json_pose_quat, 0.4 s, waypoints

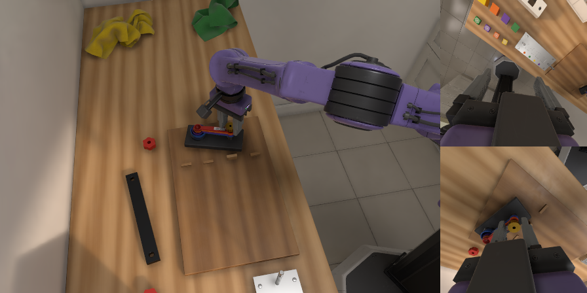R 321 -629 83, 0 0 -100, -33 94 0, 34. L 525 -21 346, 0 0 -100, 0 -100 0, 94. Base. Camera 681 -154 848, -32 -47 -82, -81 59 -2
{"right": {"position": [0.321, -0.629, 0.083], "rotation": [0.000, 0.168, -0.986, 0.001], "gripper": 0.034}, "left": {"position": [0.525, -0.021, 0.346], "rotation": [0.000, 1.000, 0.000, 0.000], "gripper": 0.094}, "base": [0.000, 0.000, 0.000]}

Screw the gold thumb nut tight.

{"right": {"position": [0.321, -0.629, 0.084], "rotation": [0.000, 0.653, -0.758, 0.001]}}
